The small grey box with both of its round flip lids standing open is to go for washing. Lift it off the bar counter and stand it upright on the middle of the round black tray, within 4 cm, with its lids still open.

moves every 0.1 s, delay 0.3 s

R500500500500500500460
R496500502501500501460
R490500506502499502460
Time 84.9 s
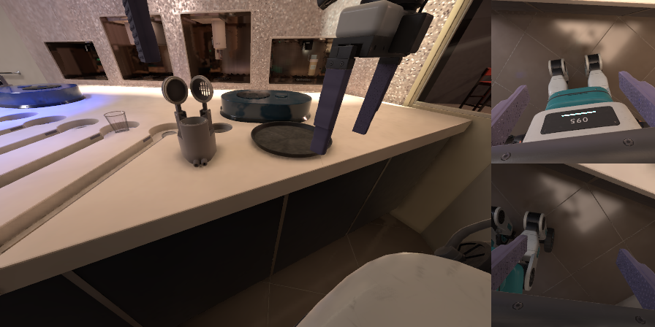C534 R544534321500600500581500558128e605489284 L468502278500600500581500558128e440471218

R479500513504497504500
R466500522506496506460e489498519
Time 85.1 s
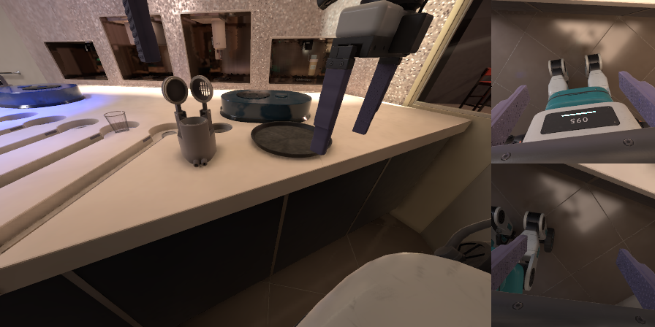C534 R544534321500600500581500558128e605489284 L468502278500600500581500558128e440471218

R457500526508495508460e486499524
R454500528509495509460e485501525
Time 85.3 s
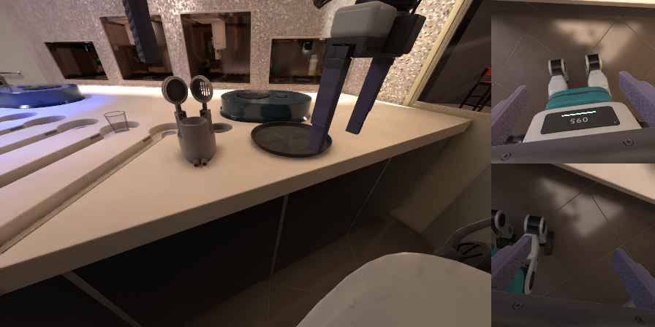C534 R542534322499600501581500559116e605489285 L468502278500600500581500558128e440471218

R454499528509495509460e484503526
R453498528509495510472e483503524
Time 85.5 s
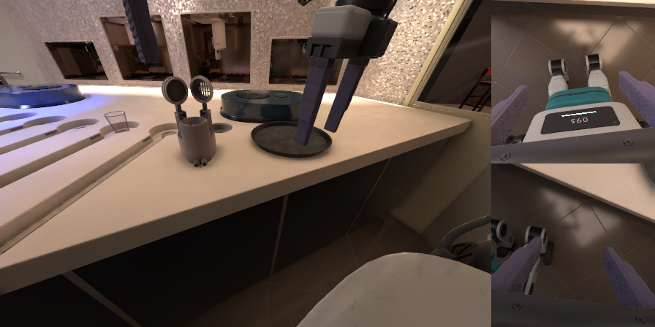C533 R532534328493600507578501562088e602488288 L468502278500600500581500558128e440471218

R453497529509495510500e483500519
R453497528509495510500e482502520
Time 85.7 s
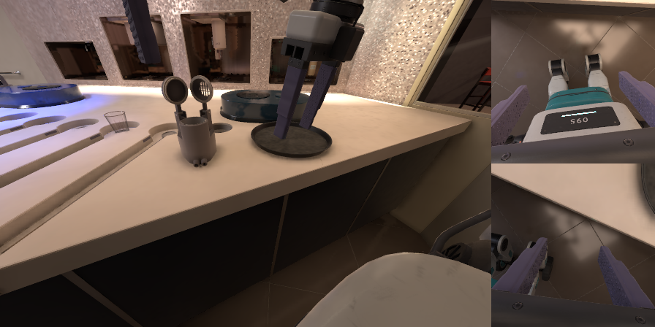C534 R525534332488599512576502564074e598488294 L468502278500600500581500558128e440471218

R453497528509495509500e481502519
R453498529509495510500e481504519
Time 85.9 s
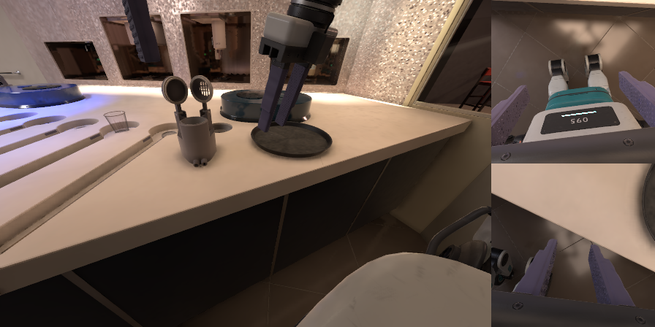C534 R512533340479596518573503568046e594488299 L468502278500600500581500558128e440471218

R453498528509495510500e482505519
R454498528510495510500e481508521
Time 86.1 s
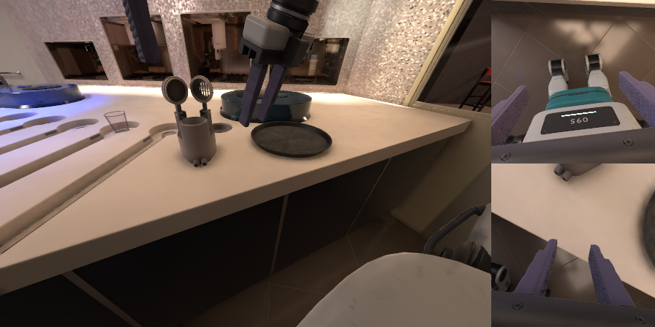C533 R501533346472593523570503571046e589488303 L468502278500600500581500558128e440471218

R453498528510495510500e480509520
R453500528509495509500e479509518
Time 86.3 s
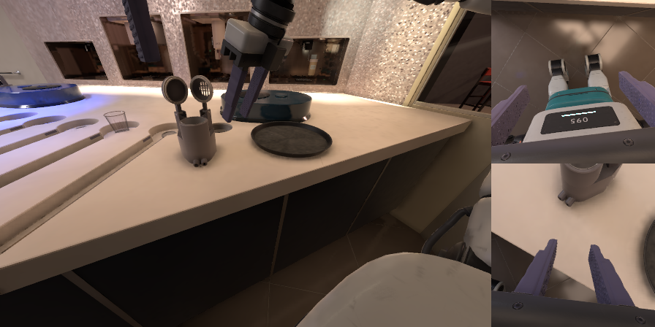C534 R491533352465590528567503574046e585488307 L468502278500600500581500558128e441471218

R456502526509495509500e480512519
R460504524509495509500e483512516
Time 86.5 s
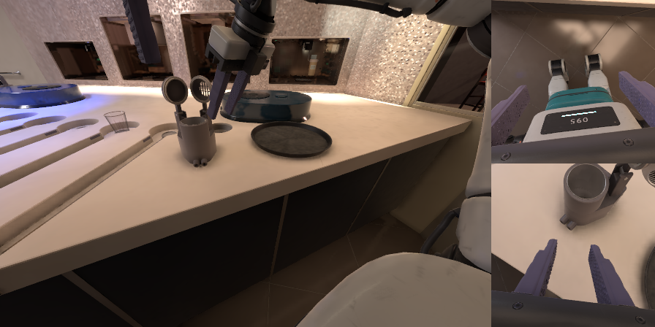C534 R483532356460586531565503576046e580490312 L468502278500600500581500558128e440471218

R469506519507496507500e487508511
R481506512505498505500
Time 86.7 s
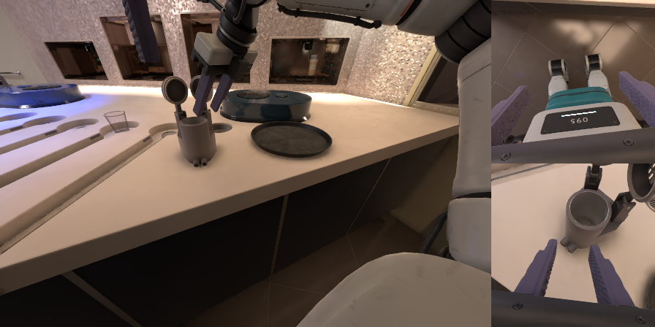C534 R471533363452580536561502579046e575491316 L468502278500600500581500558128e440471218

R491504506503499503500
R497502502
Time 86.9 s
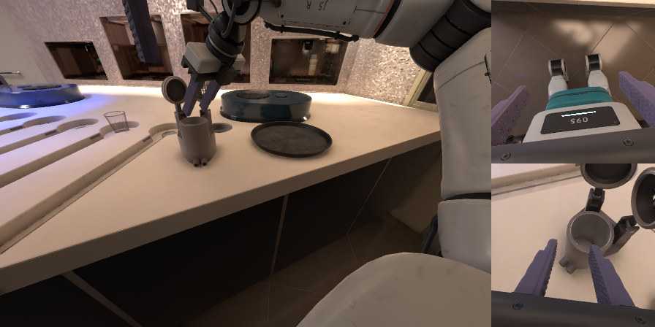C534 R462534368446575538558500581046e570494319 L468502278500600500581500558128e440471218

hold
hold
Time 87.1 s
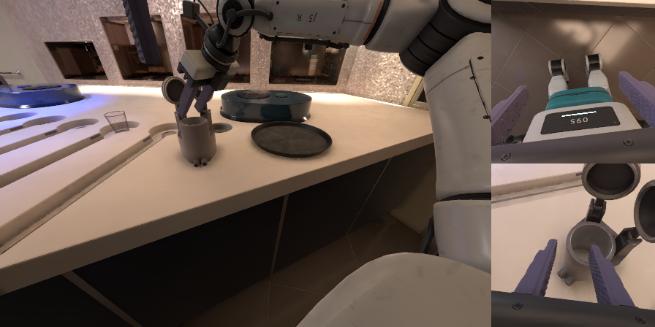C534 R459535370444573540557500582046e568495321 L468502278500600500581500558128e440471218

R500501501
R498507503
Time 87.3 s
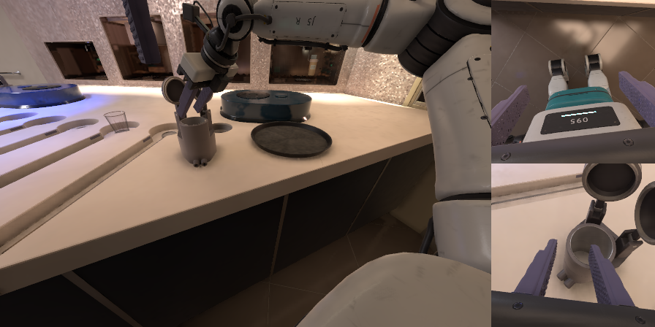C534 R459536370443572540557500582046e568495321 L468502278500600500581500558128e440471218

R495515505
R488522508
R483526512
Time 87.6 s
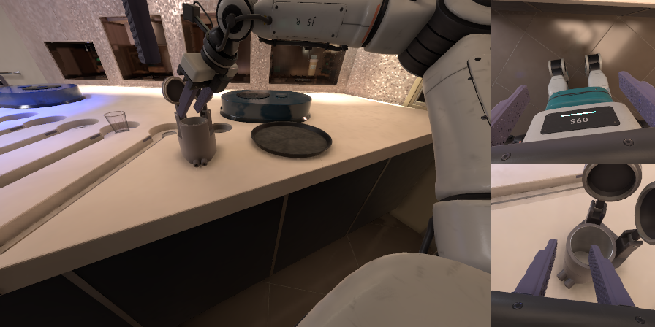C534 R459536371443572540557500582046e568495321 L468502278500600500581500558128e440471218

R481528513
R483528512
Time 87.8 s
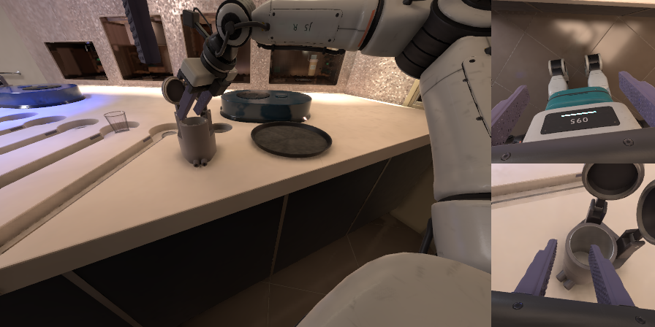C534 R457539372443572540557500582046e567496322 L468502278500600500581500558128e440471218

R488521509
R493513506
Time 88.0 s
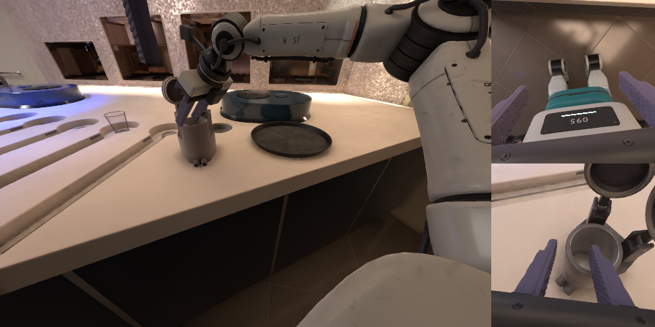C534 R454544374443572540557500582046e563497324 L468502278500600500581500558128e440471218

R497506502
hold
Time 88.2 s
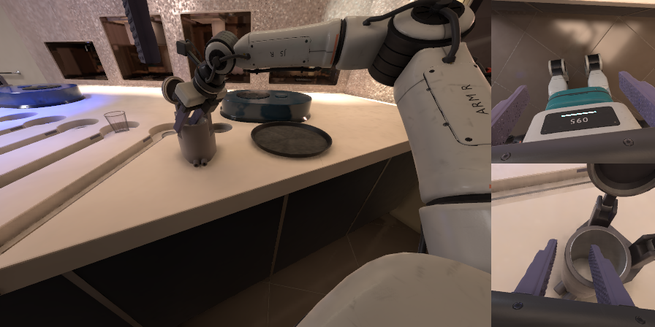C534 R451549376443572540557500582046e559499325 L468502278500600500581500558128e440471218

hold
R500500500500500500460
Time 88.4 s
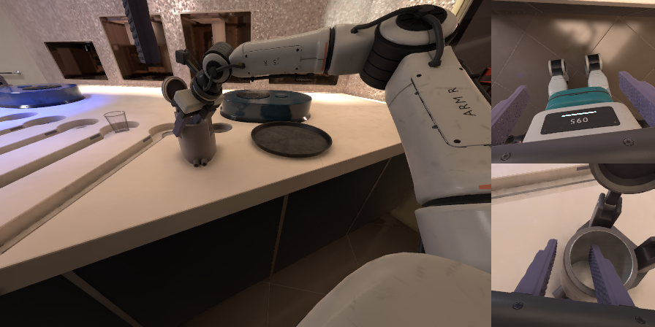C534 R448554378443572540557500582046e557500326 L468502278500600500581500558128e440471218

R500500500500500500460
R500500500500500500460
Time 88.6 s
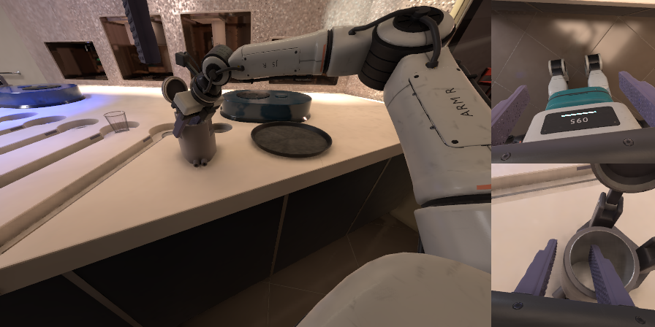C534 R448554378443572540557500582046e557500326 L468502278500600500581500558128e440471218

hold
R499500499500500500472
R499500499
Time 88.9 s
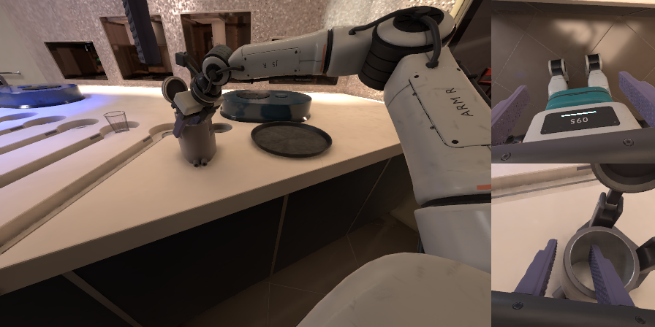C534 R448554378443572540557500582046e557500326 L468502278500600500581500558128e440471218

hold
hold
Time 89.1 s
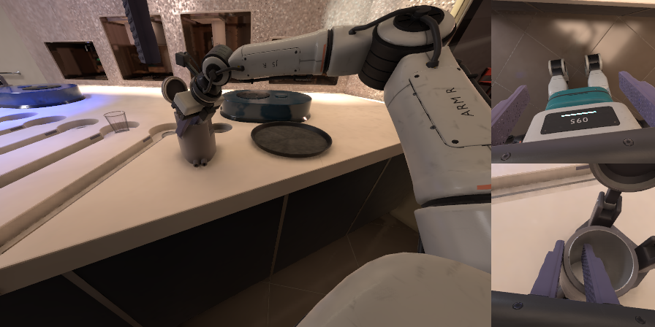C534 R448554378443572540557499582026e557500326 L468502278500600500581500558128e440471218

hold
hold
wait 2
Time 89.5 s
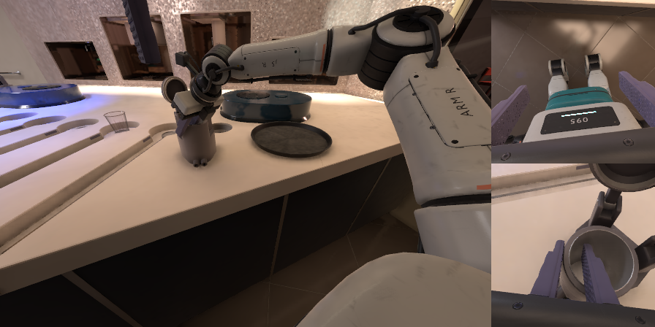C534 R448554378443572540557500582025e557500326 L468502278500600500581500558128e440471218

hold
hold
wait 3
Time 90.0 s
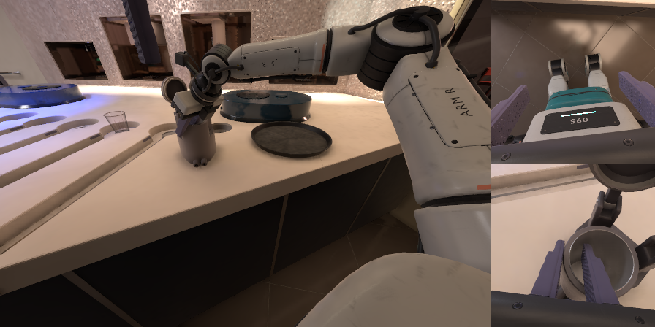C534 R448554378444572539557500582025e557500326 L468502278500600500581500558128e440471218

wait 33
R499499500
R499495500
R499490500
R499478501
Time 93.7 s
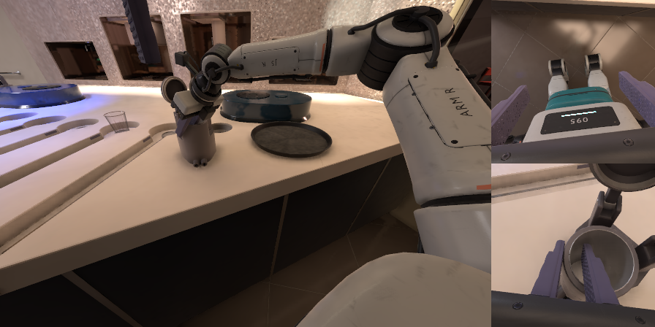C534 R448554378444573539557500582025e557500326 L468502278500600500581500558128e440471218

R499467501502499502500
R500468501
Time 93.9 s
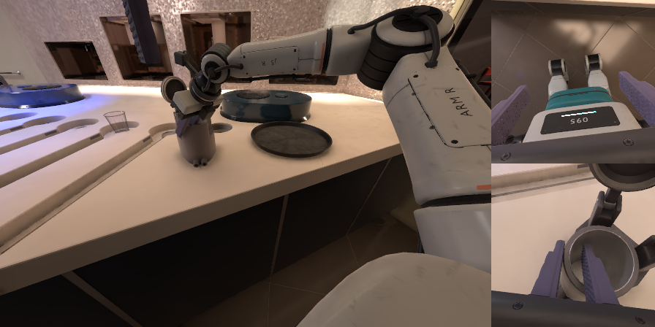C534 R448554378444573539557500582025e556500326 L468502278500600500581500558128e440471218

R501474500
R501484500
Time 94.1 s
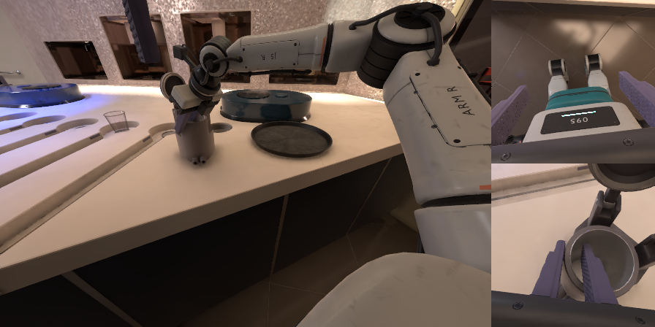C534 R448550378444573538557501582024e556499326 L468502278500600500581500558128e440471218

hold
hold
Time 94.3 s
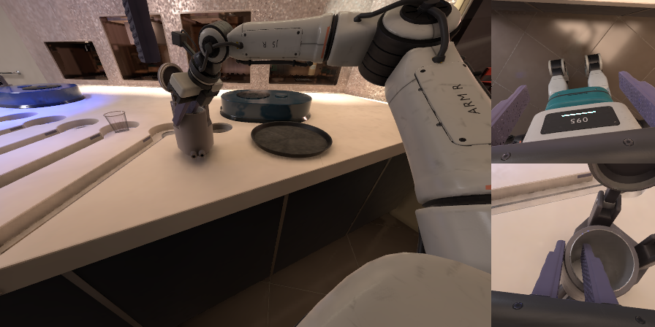C534 R448544378443573538557502582024e556498325 L468502278500600500581500558128e440471218

hold
R500496500503500500500
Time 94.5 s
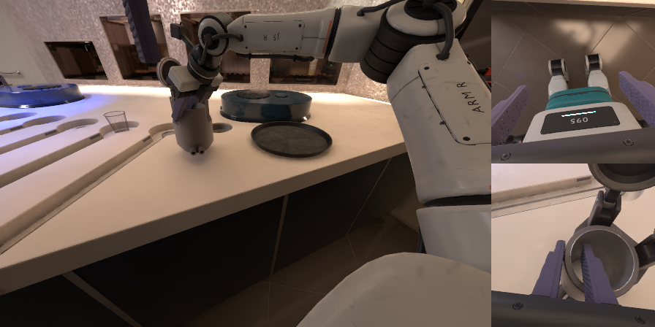C534 R448542378443573538557501582024e556497324 L468502278500600500581500558128e440471218

hold
R503496501503501500500e503502501
R509497503e507503501
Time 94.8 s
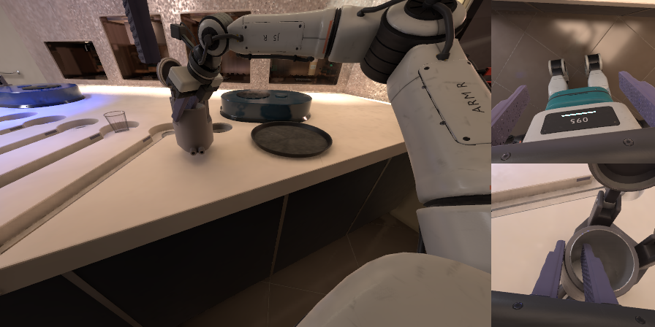C534 R448542378443573538557501582024e556497324 L468502278500600500581500558128e440471218

R518498508503502500500e513500499
R528497512502504500500
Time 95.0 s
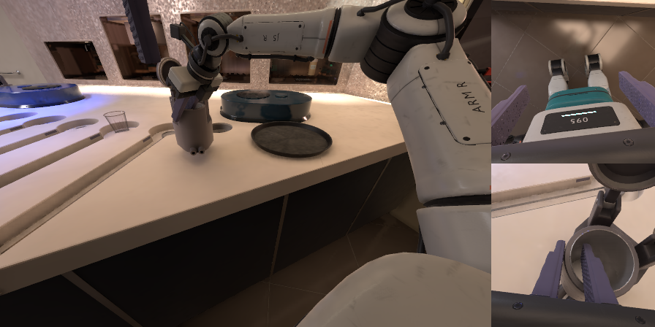C534 R448542378443572539557501582024e556497324 L468502278500600500581500558128e440471218

R537497516502506500500
R544497520502508500500
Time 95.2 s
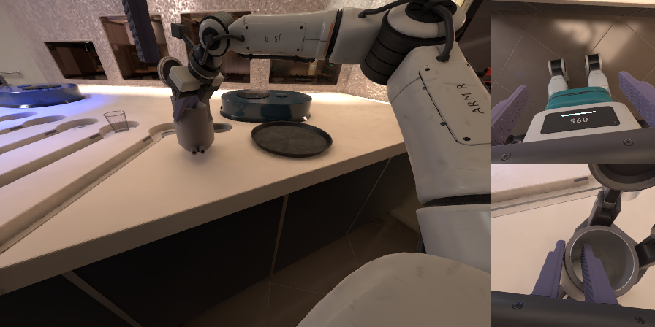C534 R449542379443572540558500582024e558498325 L468502278500600500581500558128e441471218

R548498522502508500500
R548497522502507500500
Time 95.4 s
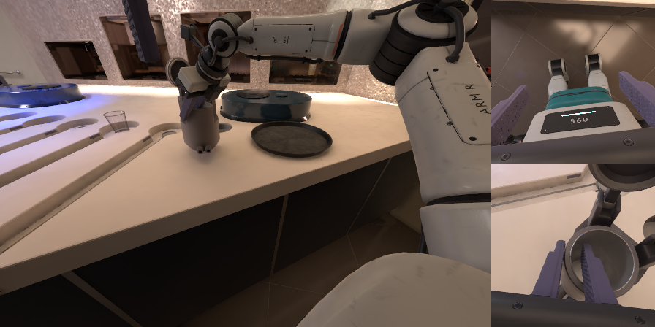C534 R455542381444572541560500580024e562498324 L468502278500600500581500558128e441471218

R547497521502508499500
R547497521502508499500e525511497
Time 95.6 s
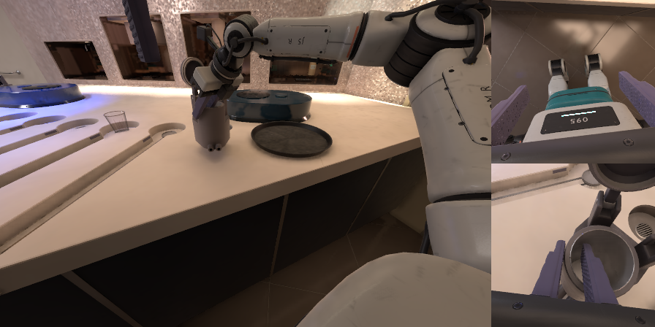C534 R464542386447572545565501576024e568499324 L468502278500600500581500558128e440471218

R547497521503508500500
R548497522503508500500
